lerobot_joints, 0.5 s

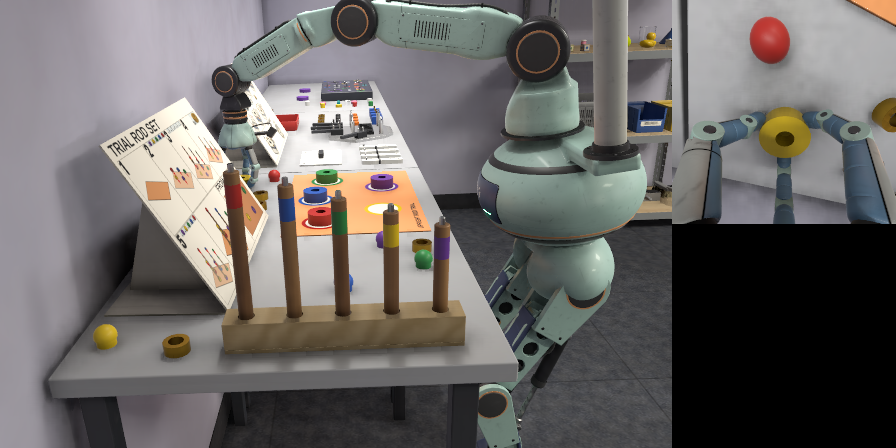R joints 19 67 43 3 62 -100, 634 -226 14, 0 0 -100, 18 98 0, 47, tips 0 -32 146, 27 16 146, -27 16 146. Torso joints 285. Base. Camera 387 1221 433, 1 -94 -35, -100 1 -4
{"j1.pos": 19.0, "j2.pos": 67.5, "j3.pos": 43.3, "j4.pos": 2.9, "j5.pos": 62.3, "j6.pos": -100.1, "grip.pos": 33, "thumb_x.pos": 0.0, "thumb_y.pos": -31.8, "thumb_z.pos": 146.0, "index_x.pos": 27.4, "index_y.pos": 15.6, "index_z.pos": 146.0, "middle_x.pos": -27.1, "middle_y.pos": 15.8, "middle_z.pos": 145.7, "t1.pos": 284.6, "forward.pos": 0.0, "left.pos": 0.0, "turn_left.pos": 0.0}

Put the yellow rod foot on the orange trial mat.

{"j1.pos": 18.6, "j2.pos": 56.3, "j3.pos": 57.8, "j4.pos": 3.0, "j5.pos": 58.9, "j6.pos": -99.9, "grip.pos": 23, "thumb_x.pos": 0.0, "thumb_y.pos": -10.2, "thumb_z.pos": 137.3, "index_x.pos": 1.2, "index_y.pos": 0.2, "index_z.pos": 132.3, "middle_x.pos": -1.2, "middle_y.pos": 1.4, "middle_z.pos": 133.0, "t1.pos": 284.8, "forward.pos": -0.2, "left.pos": -0.1, "turn_left.pos": 0.0}
